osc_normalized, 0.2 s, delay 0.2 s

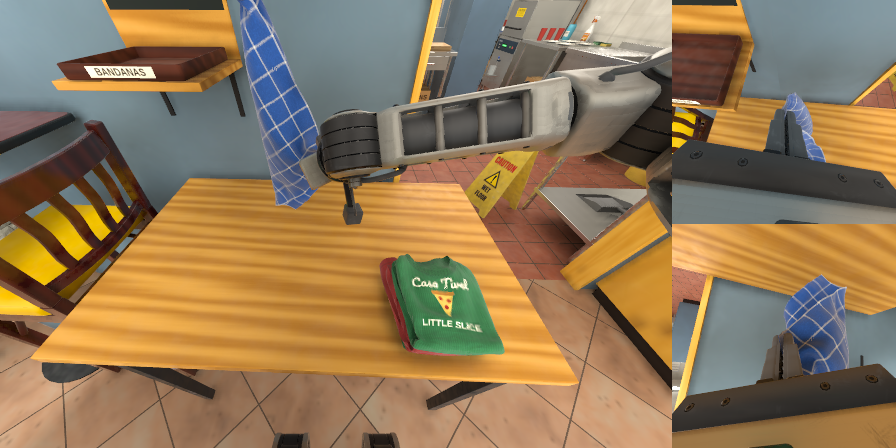R 518 11 281, 79 13 -60, -36 89 -28, 2. L 588 137 548, 74 8 -66, -8 -97 -21, 2. Base. Head 0 45. Camera 121 0 520, 71 0 -71, 0 -100 0

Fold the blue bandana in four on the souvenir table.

[0.003, -0.047, 0.068, -0.100, 0.021, 0.085, 0.98, -0.019, 0.098, -0.042, -0.193, 0.035, 0.128, 0.94, 0.000, 0.000, 0.000, 0.000, 0.000]
